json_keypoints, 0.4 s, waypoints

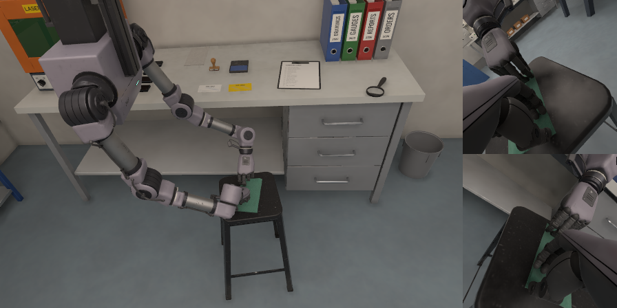R 401 -45 666, -1 -3 -100, 21 98 -3, 22, tips 15 29 124, 22 66 125, 5 66 125, -11 40 66, -27 38 59. L 423 108 666, 0 3 -100, 7 100 3, 23, tips 15 -28 124, 22 -66 125, 5 -66 125, -11 -40 66, -27 -38 59. Base. Camera 520 -919 1773, -10 74 -67, 99 5 -9
{"right": {"points": [402.0, -42.2, 786.0, 397.1, -65.9, 666.6, 405.7, -24.9, 665.5], "thumb": [15.2, 28.8, 124.5], "index": [22.2, 65.9, 125.2], "middle": [5.0, 65.5, 125.3], "ring": [-11.3, 39.9, 66.1], "little": [-27.1, 37.7, 59.5]}, "left": {"points": [423.0, 104.9, 785.8, 424.5, 129.5, 666.4, 421.3, 86.9, 665.3], "thumb": [15.2, -28.2, 124.4], "index": [22.2, -65.8, 125.1], "middle": [5.0, -66.0, 125.0], "ring": [-11.3, -40.2, 66.2], "little": [-27.1, -37.7, 59.5]}, "base": [0.0, 0.0, 0.000]}

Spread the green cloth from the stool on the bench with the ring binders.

{"right": {"points": [403.3, -34.5, 783.6, 399.3, -54.5, 664.5, 405.3, -26.3, 663.0], "thumb": [15.2, 35.9, 124.5], "index": [21.9, 59.1, 125.0], "middle": [5.0, 57.5, 125.1], "ring": [-11.3, 39.7, 66.3], "little": [-27.1, 37.7, 59.6]}, "left": {"points": [422.4, 97.0, 783.7, 423.7, 119.0, 664.7, 421.7, 88.3, 663.0], "thumb": [15.3, -34.6, 124.4], "index": [21.9, -59.4, 124.9], "middle": [5.0, -59.6, 125.0], "ring": [-11.3, -40.1, 65.5], "little": [-27.1, -37.7, 59.6]}, "base": [0.0, 0.1, 0.000]}
